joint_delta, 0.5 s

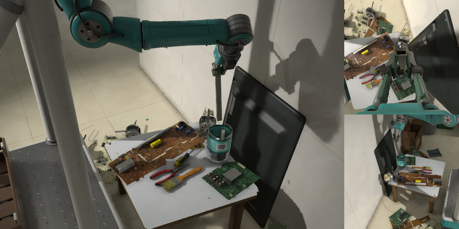R joints 21 15 76 32 -93 -96, 848 -79 342, 14 51 -85, 97 -24 1, 17. Camera 231 -943 953, 36 71 -61, 89 -45 0

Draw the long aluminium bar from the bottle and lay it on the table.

R497456574439485461484
